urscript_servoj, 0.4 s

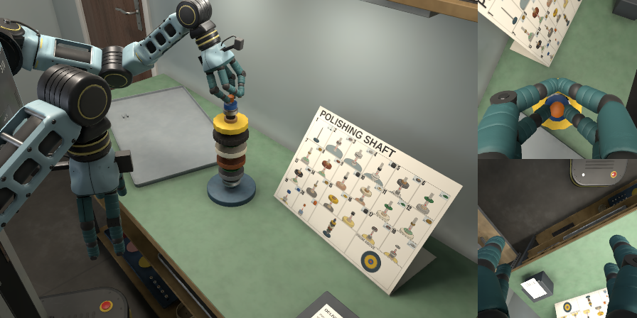R joints 49 82 -22 127 -77 115 135, 339 -333 352, 0 0 -100, 0 100 0, 112, tips 19 -66 131, 19 66 131, -19 66 131, -19 -66 131. L joints 62 10 -29 79 44 -100 84, 625 77 332, 38 -33 -87, -66 -76 0, 0, tips 19 5 127, 19 -4 126, -19 -13 130, -19 13 130. Torso joints 743. Base. Camera 453 -816 812, 16 78 -60, 98 -20 0
servoj([0.8612, 1.4312, -0.3839, 2.2246, -1.3388, 2.0056, 2.3598]) # right
rq_move(0) # right
set_thumb([0.019, -0.066, 0.131]) # right
set_index([0.019, 0.066, 0.131]) # right
set_middle([-0.019, 0.066, 0.131]) # right
set_ring([-0.019, -0.066, 0.131]) # right
servoj([1.0895, 0.1803, -0.4985, 1.3768, 0.7639, -1.7415, 1.4706]) # left
rq_move(255) # left
set_thumb([0.019, 0.005, 0.127]) # left
set_index([0.019, -0.004, 0.126]) # left
set_middle([-0.019, -0.013, 0.130]) # left
set_ring([-0.019, 0.013, 0.130]) # left
set_torso([0.743])
set_base([0.000, 0.000, 0.0000])

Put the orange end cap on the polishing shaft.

servoj([1.1020, 0.1759, -0.4965, 1.3713, 0.7655, -1.7497, 1.4728]) # left
rq_move(200) # left
set_thumb([0.019, 0.021, 0.131]) # left
set_index([0.019, -0.021, 0.132]) # left
set_middle([-0.019, -0.022, 0.131]) # left
set_ring([-0.019, 0.022, 0.131]) # left
set_base([0.000, 0.000, -0.0001])
